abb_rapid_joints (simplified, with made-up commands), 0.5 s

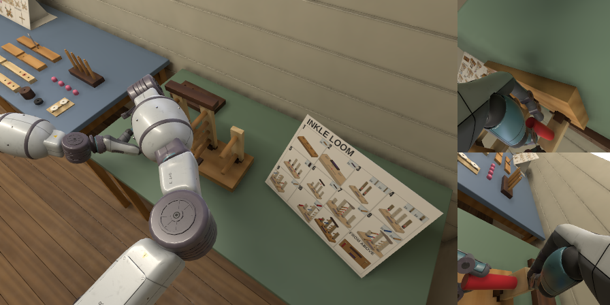R joints 131 -5 -93 72 78 -41 1, 781 422 928, 33 10 -94, 19 97 17, 0, tips 17 53 152, 25 63 155, 9 56 78. L joints 74 89 -60 134 -8 -32 -24, 689 396 874, 94 34 1, -30 81 51, 2, tips 9 -40 154, 36 -69 154, 9 -56 87. Torso joints 285. Base. Camera 526 -345 1637, 36 47 -81, 77 -64 -3
T_ROB_R: MoveAbsJ [131.0,-4.9,-93.4,71.6,77.7,-41.0,1.4], v10, fine, tool0;
T_ROB_R: g_MoveTo 0.0;
T_ROB_R: Set_thumb [16.9,52.5,151.7];
T_ROB_R: Set_index [25.2,63.5,154.8];
T_ROB_R: Set_middle [8.5,56.2,78.2];
T_ROB_L: MoveAbsJ [73.7,88.9,-59.9,133.5,-8.1,-32.0,-24.1], v10, fine, tool0;
T_ROB_L: g_MoveTo 1.7;
T_ROB_L: Set_thumb [9.3,-40.1,154.1];
T_ROB_L: Set_index [36.2,-68.6,154.5];
T_ROB_L: Set_middle [8.7,-55.9,86.8];
Set_torso [285.3];
Set_base [0.0,0.0,0.0];

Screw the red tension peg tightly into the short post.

T_ROB_R: MoveAbsJ [129.8,-5.5,-94.0,70.3,78.1,-40.6,0.2], v20, fine, tool0;
T_ROB_R: Set_thumb [24.4,77.4,141.2];
T_ROB_R: Set_index [30.1,35.9,142.0];
T_ROB_R: Set_middle [8.6,56.2,78.1];
T_ROB_L: MoveAbsJ [73.8,88.6,-59.9,132.9,-7.6,-31.5,-24.5], v10, fine, tool0;
T_ROB_L: g_MoveTo 8.4;
T_ROB_L: Set_thumb [10.6,-35.0,153.3];
T_ROB_L: Set_index [34.7,-77.1,154.4];
T_ROB_L: Set_middle [8.7,-55.9,86.9];
Set_base [0.0,-0.3,0.0];
